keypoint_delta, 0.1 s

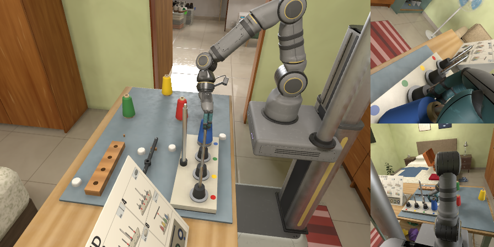R 94 530 732, 0 100 0, -4 0 -100, 37, tips 14 12 105, 18 62 105, 3 61 106. Base. Camera 662, 2 59 81, 100 -3 0

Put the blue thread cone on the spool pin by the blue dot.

R500502500500499505499499496t500498500i500502500m500503500 B500500500
